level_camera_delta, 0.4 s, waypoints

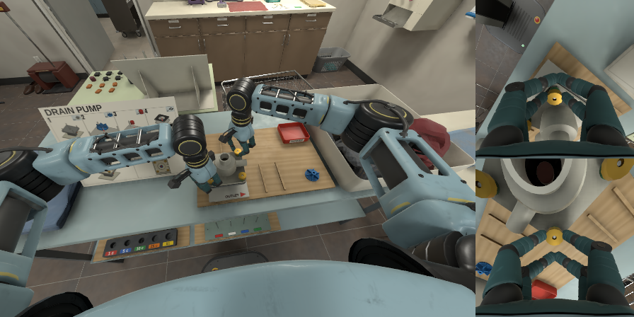R 11 464 377, 0 100 0, -73 0 68, 19, tips 19 -18 130, 19 17 130, -19 5 126, -19 -5 126. L -101 464 232, 0 100 0, -73 0 69, 0, tips 19 8 126, 19 -2 124, -19 -18 130, -19 18 130. Base. Head -9 54. Camera 582, 0 81 58, 100 0 0

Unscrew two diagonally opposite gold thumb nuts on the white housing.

R485499507500388500485t500524489i500463479m500478486r500522486 L518499497500387500500t500489493i500516489m500535479r500466480 B500500500
